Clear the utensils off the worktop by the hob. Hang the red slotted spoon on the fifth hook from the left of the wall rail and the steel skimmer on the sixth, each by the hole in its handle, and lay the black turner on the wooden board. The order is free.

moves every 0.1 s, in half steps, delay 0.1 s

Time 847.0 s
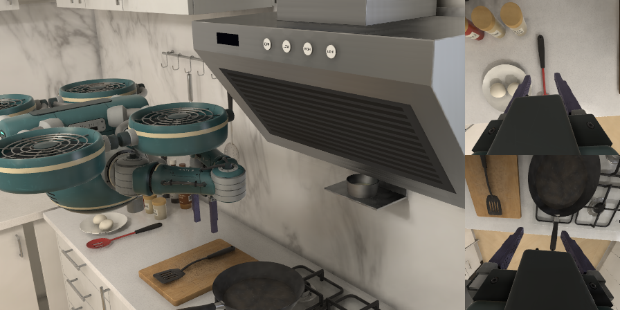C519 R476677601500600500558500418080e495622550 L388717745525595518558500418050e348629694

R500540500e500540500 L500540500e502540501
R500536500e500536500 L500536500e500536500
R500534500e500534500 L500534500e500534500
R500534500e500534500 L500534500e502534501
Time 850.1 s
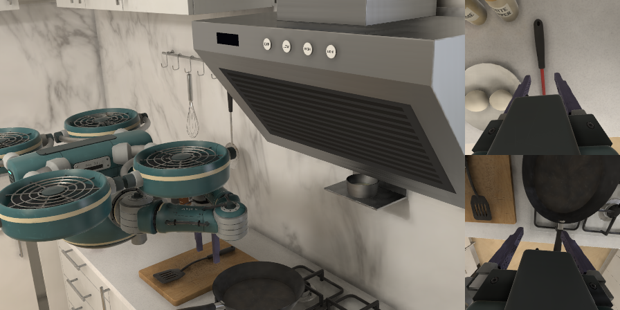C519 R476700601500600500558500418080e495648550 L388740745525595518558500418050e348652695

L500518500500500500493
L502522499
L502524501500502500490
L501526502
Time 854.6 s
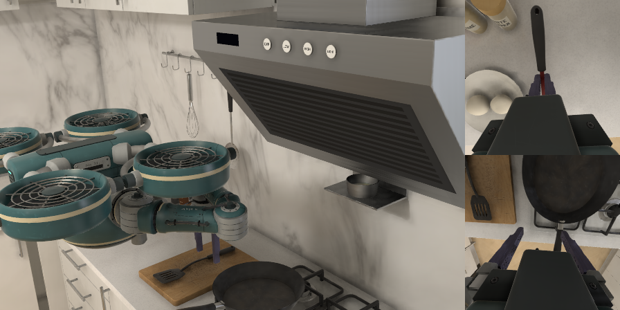C519 R476700601500600500558500418080e495648550 L393737745525595518557500418008e349654695

R500486500e500486500 L500486500e500484500
R500474500e500472500 L500474500e500474500
R500464500e500464500 L500464500e500464500
R500458500e500460500 L499458498e500454500
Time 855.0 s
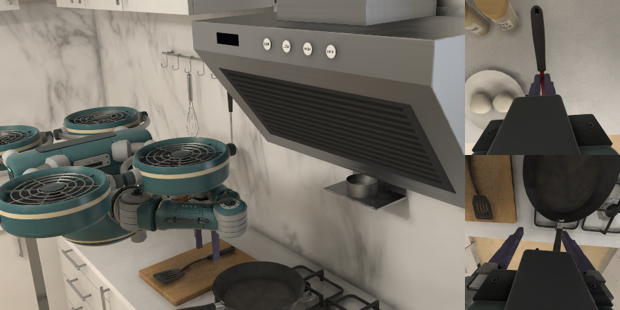C519 R476697601500600500558500418080e495644550 L393734746526595518557500418008e349651695

R500450500e501454502 L500448500e501444502
R501450502e501454502 L500448500e501446502
R501452502e501454502 L498452501e500452500
R500458500e500456500 L500456500e500458500
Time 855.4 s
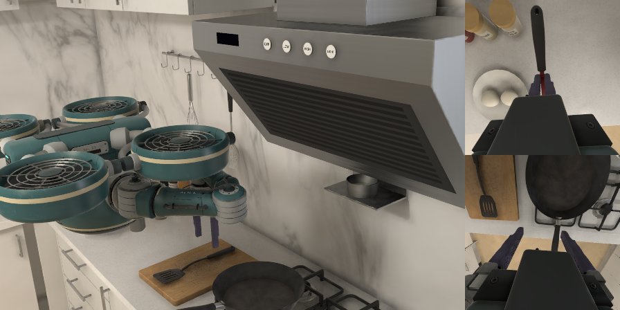C519 R476687601500600500558500418080e495635550 L393723746525595518557500418008e349640695

R500458500e500456500 L500458500e500458500
R500462500e500460500 L500462500e500462500
R500462500e500462500 L500462500e500462500
R500458500e500462500 L498458501e500458500
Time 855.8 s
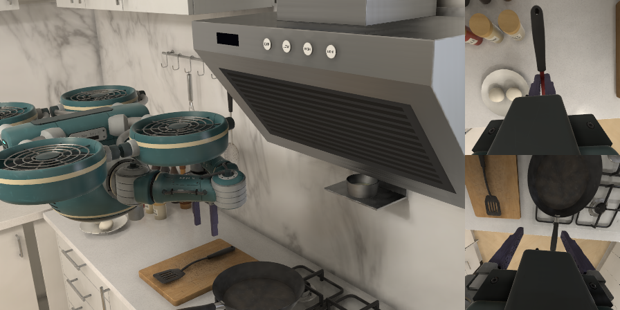C519 R476678601500600500558500418080e495626550 L393714746526595518557500418008e349631695

R500458500e500458500 L500456500e500456500
R498460501e500458500 L500458500e500460500
R500460500e500458500 L500460500e500462500
R500458500e500458500 L500460500e500458500
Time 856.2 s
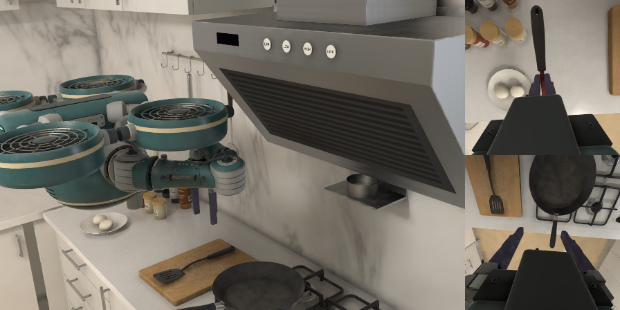C519 R476669601500600500558500418080e495617550 L393705746525595518557500418008e349622695

R500460500e500462500 L500460500e500460500
R500460500e500460500 L500460500e500460500
R500460500e500460500 L500460500e500458500
R500462500e500462500 L501460502e500462500
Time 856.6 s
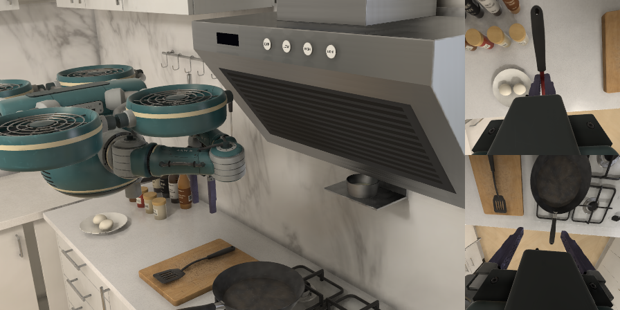C519 R476660601500600500558500418080e495608550 L393697745525595518557500418008e349614695

R500464500e500464500 L500462500e500464500
R500464500e500464500 L499464498e500462500
R500462500e500462500 L500462500e500462500
R500466500e500462500 L500464500e500468500
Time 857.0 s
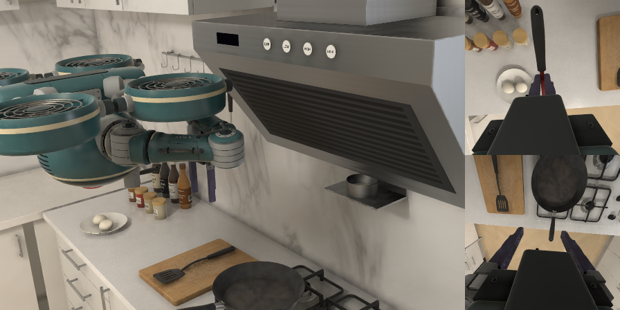C519 R476652601500600500558500418080e495600550 L393689745525595518557500418008e349605695

R500476500e499468498 L500474500e501478498
R500486500 L500486500
hold
hold
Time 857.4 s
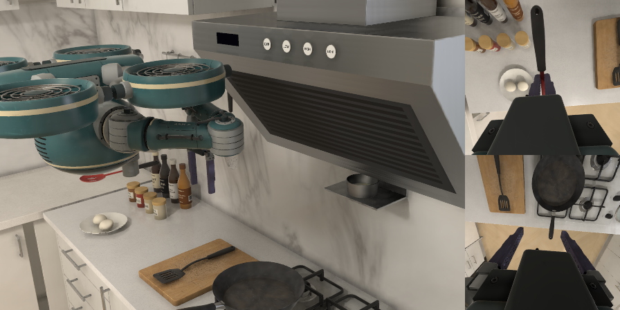C519 R476646601500600500558500418080e495594550 L393683746526595518557500418008e349600695

hold
R500498500
hold
E497495
E484475
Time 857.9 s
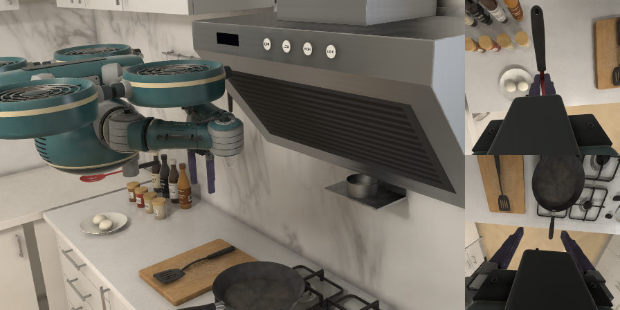C519 R476646601500600500558500418080e495594550 L393683745526595518557500418008e349600695

E464444
E442410
E425384
E417372
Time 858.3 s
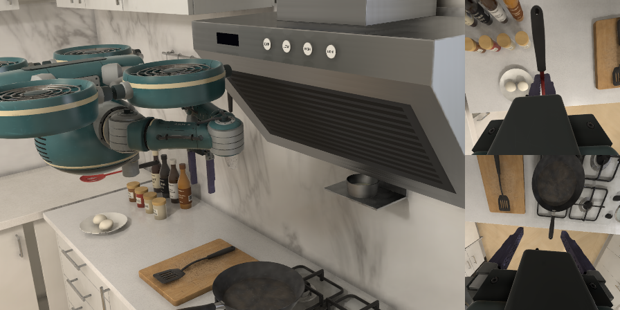C519 R476646601500600500558500418080e495594550 L393683745526595518557500418008e349600695

E420377
E433396
E454428
hold
